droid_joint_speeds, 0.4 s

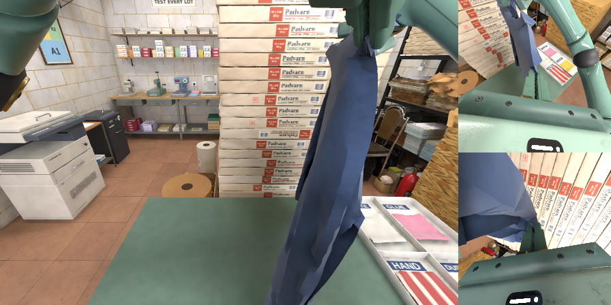R joints 111 34 -63 60 81 -75 -75, 704 -301 1522, 93 7 -35, 28 45 85, 3. L joints 126 2 -56 97 113 -107 83, 334 -133 1525, 60 -59 -54, -76 -64 -15, 3. Torso joints 436. Base. Head 0 27. Camera 129 -1 1503, 89 0 -46, 0 -100 0

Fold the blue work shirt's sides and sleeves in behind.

[-0.05, 0.00, -0.05, 0.06, -0.15, 0.08, -0.10, 0.98, -0.06, -0.35, -0.03, -0.26, -0.33, 0.24, 0.18, 0.99, 0.001, 0.000, 0.000, 0.000, 0.00, 0.00]
